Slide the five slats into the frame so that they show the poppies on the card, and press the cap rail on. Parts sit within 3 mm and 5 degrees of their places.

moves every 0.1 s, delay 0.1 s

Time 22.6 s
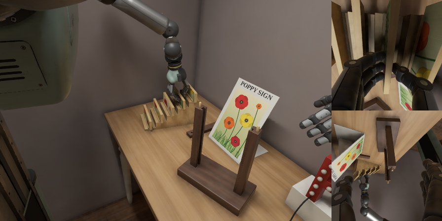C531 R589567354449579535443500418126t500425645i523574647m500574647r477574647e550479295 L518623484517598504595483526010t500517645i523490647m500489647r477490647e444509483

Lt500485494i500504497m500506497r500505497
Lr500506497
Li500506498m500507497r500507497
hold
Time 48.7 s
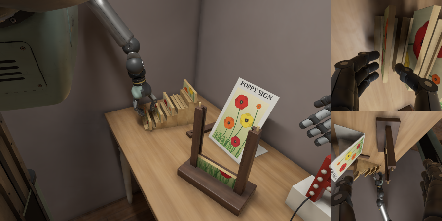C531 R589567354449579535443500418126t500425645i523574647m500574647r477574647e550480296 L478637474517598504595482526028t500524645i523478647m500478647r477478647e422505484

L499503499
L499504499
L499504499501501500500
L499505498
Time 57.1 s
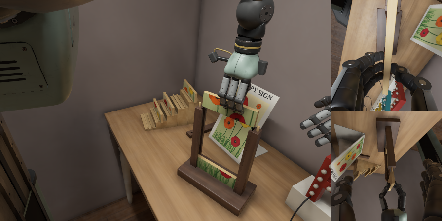C531 R589567354449579535443500418126t500425645i523574647m500574647r477574647e550479295 L550573379500600500568500574007t500514645i523488646m500489647r477489647e508471432

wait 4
L498499501
hold
hold
hold
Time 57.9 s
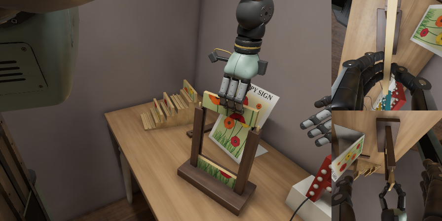C531 R589567354449579535443500418126t500425645i523574647m500574647r477574647e550479295 L550573379500600500568500574007t500514645i523488646m500489647r477489647e508471433

L499500501501500500500
L499502502
L499503503
L499503503
L498504502
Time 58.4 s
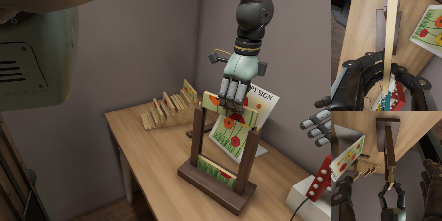C531 R589567354449579535443500418126t500425645i523574647m500574647r477574647e550479295 L550574380500600501568499573007t500514645i523488646m500489647r477489647e508471432

L498505501
L499505500
L499505500
L499505500
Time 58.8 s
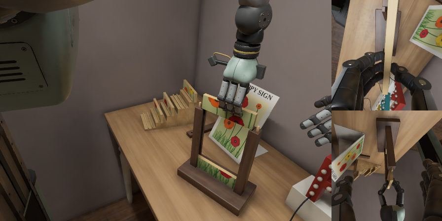C531 R589567354449579535443500418126t500425645i523574647m500574647r477574647e550479295 L550577380500600501568499574007t500514645i523488646m500489647r477489647e508473432

L499505500
L499504501
L499504501
L499504501
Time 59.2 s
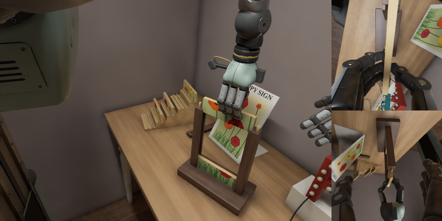C531 R589567354449579535443500418126t500425645i523574647m500574647r477574647e550479295 L550579380500600501568499573007t500514645i523489646m500489647r477489647e509474432

L499504501
L499504500
L499505500
L499505500
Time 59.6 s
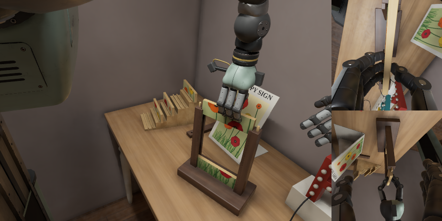C531 R589567354449579535443500418126t500425645i523574647m500574647r477574647e550479295 L550581380500600501568499573007t500514645i523489646m500489647r477489647e509475432

L499505501t500487495r500509497
L499503501
hold
hold
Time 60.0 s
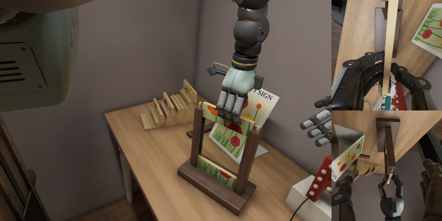C531 R589567354449579535443500418126t500425645i523574647m500574647r477574647e550479295 L550583380500600501568499573007t500514645i523489646m500489647r477489647e510477432

L499500500
L499503500
L498505500
L498506500
L498506499
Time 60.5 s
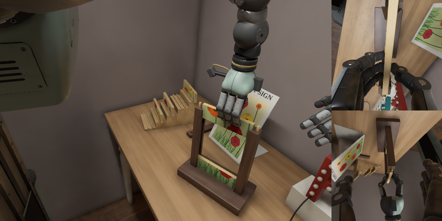C531 R589567354449579535443500418126t500425645i523574647m500574647r477574647e550479295 L550585380500600501568499573007t500514645i523489646m500489647r477489647e510478432

L498505499
L498504500
L498504500
L498504500
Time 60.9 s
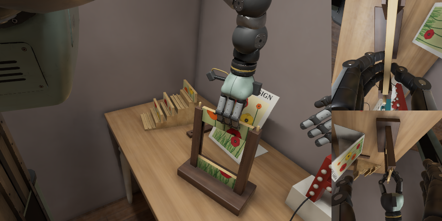C531 R589567354449579535443500418126t500425645i523574647m500574647r477574647e550479295 L550587380500600501568499574007t500514645i523489646m500489647r477489647e510479431

L499505500
L499505500e502502496
L499505500
L499505500
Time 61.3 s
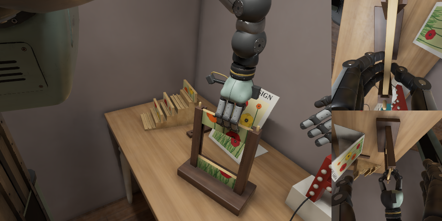C531 R589567354449579535443500418126t500425645i523574647m500574647r477574647e550479295 L550590380500600501568499573007t500514645i523489646m500489647r477489647e511481431

L498505500
L499504500
L499504500
L498504500
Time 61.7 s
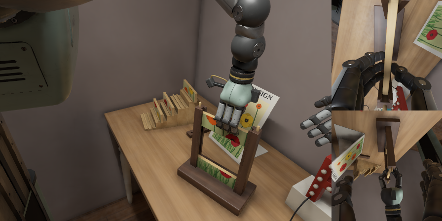C531 R589567354449579535443500418126t500425645i523574647m500574647r477574647e550479295 L550592379500600501568499573007t500514645i523489646m500489647r477489647e511482430

L498504500
L498505500
L498505500
L498504500
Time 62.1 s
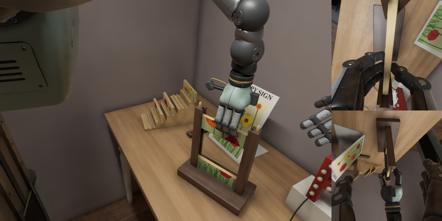C531 R589567354449579535443500418126t500425645i523574647m500574647r477574647e550479295 L550595380500600501568499574007t500514645i523489646m500489647r477489647e512484430

L498504500
L499504500
L499505500
L498505500
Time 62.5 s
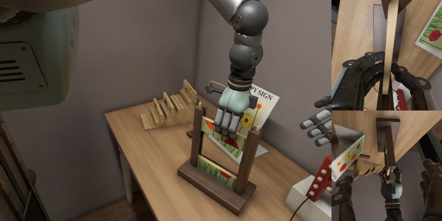C531 R589567354449579535443500418126t500425645i523574647m500574647r477574647e550479295 L550597380500600501568499573007t500514645i523489646m500489647r477489647e512485430

L498505500
L498504500
L498505500
L499505501
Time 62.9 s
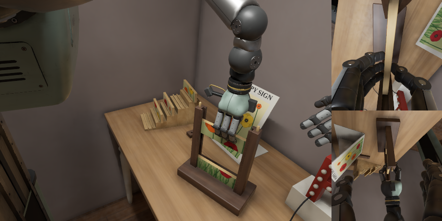C531 R589567354449579535443500418126t500425645i523574647m500574647r477574647e550479295 L549600379500600501568499573007t500514645i523489646m500489647r477489647e512487429

L499504501
L499504500
L498505500
L498505500
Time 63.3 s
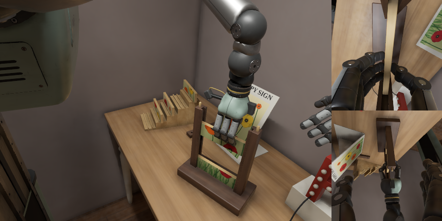C531 R589567354449579535443500418126t500425645i523574647m500574647r477574647e550479295 L550602380500600501568499573007t500514645i523489646m500489647r477489647e512489429

L499505501
L499505501
L498505500
L498504500
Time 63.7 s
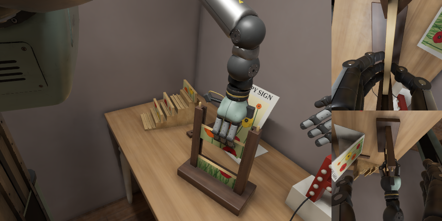C531 R589567354449579535443500418126t500425645i523574647m500574647r477574647e550479295 L549605380500600501568499573007t500514645i523489646m500489647r477489647e513491429

L499504500
L499504500
L499505501
L499505501
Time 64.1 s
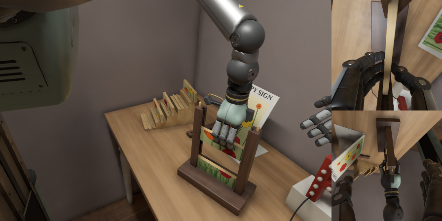C531 R589567354449579535443500418126t500425645i523574647m500574647r477574647e550479295 L549607380500600501568499573007t500514645i523489646m500489647r477489647e513492428

L499504500
L499504500
L499504500
L499504500
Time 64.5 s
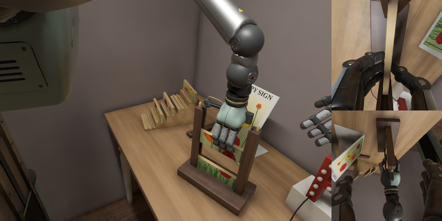C531 R589567354449579535443500418126t500425645i523574647m500574647r477574647e550479295 L550609380500600501568499574007t500514645i523489646m500489647r477489647e513494428

L499505499
L499505499i500505498r500509496
L498504499
L498504500
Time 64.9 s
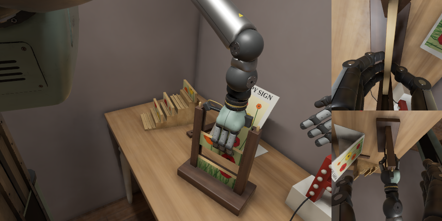C531 R589567354449579535443500418126t500425645i523574647m500574647r477574647e550479295 L550612380500600501568499573007t500514645i523489646m500489647r477489647e513496427

L498505500
L498505499
L498505499e501501495
L499505500500499500500e501501495
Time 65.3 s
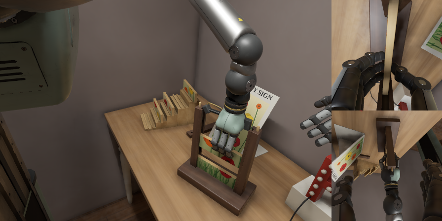C531 R589567354449579535443500418126t500425645i523574647m500574647r477574647e550479295 L550614379500600501568499573007t500514645i523489646m500489647r477489647e513497426

L499505500e501504496
L499505500e501507497
L498505500
L499504500
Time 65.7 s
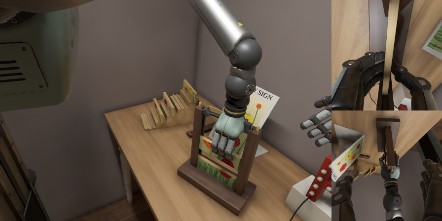C531 R589567354449579535443500418126t500425645i523574647m500574647r477574647e550479295 L550617379500600501567499574007t500514645i523489646m500489647r477489647e514498425

L499505500
L499505500
L498504500
L498504500
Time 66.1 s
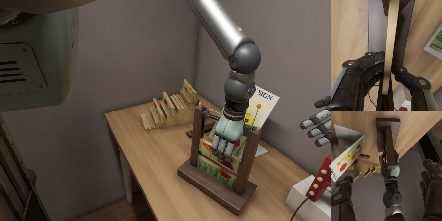C531 R589567354449579535443500418126t500425645i523574647m500574647r477574647e550479295 L550620379500600501567499574007t500514645i523489646m500489647r477489647e514500424

L498505500
L498505500
L499505500
L499505500
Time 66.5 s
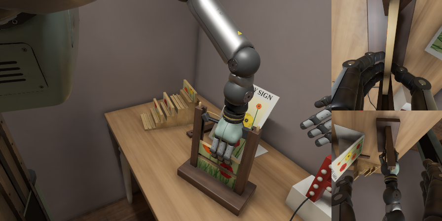C531 R590567354449579535443500418126t500425645i523574647m500574647r477574647e550479295 L550622379500600501567499574007t500514645i523489646m500489647r477489647e514502424

L499504500
L499504500
L499505500
L499505500
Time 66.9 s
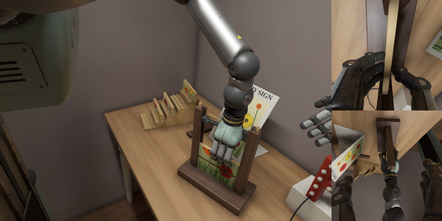C531 R589567354449579535443500418126t500425645i523574647m500574647r477574647e550479295 L550624379500600501567499574007t500514645i523489646m500489647r477489647e514504423

L499505500
L499504500
L498503500
L498499500
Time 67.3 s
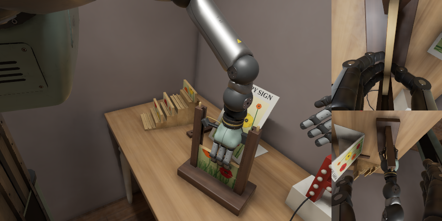C531 R589567354449579535443500418126t500425645i523574647m500574647r477574647e550479295 L550626379500600501567499574007t500514645i523489646m500489647r477489647e514505423

hold
hold
hold
hold
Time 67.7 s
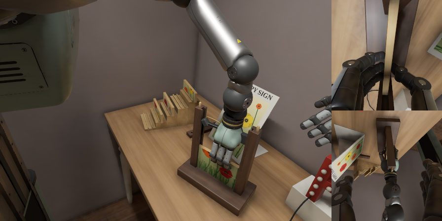C531 R590567354449579535443500418126t500425645i523574647m500574647r477574647e550479295 L550626379500600501567499574007t500514645i523489646m500490647r477489647e514505423

hold
Lt500493497i500502499m500505498r500505498
Lt500499500i500501500m500501500r500501500
Lt500501500i500499500m500499500r500499500
Li500499500
Lt500501500i500498500m500499500r500499500
Lm500498500r500499500
Lt500505499i500495500m500495499r500495499
Lt500508499i500491500m500491499r500491499
Lt500508499i500491500m500491499r500491499
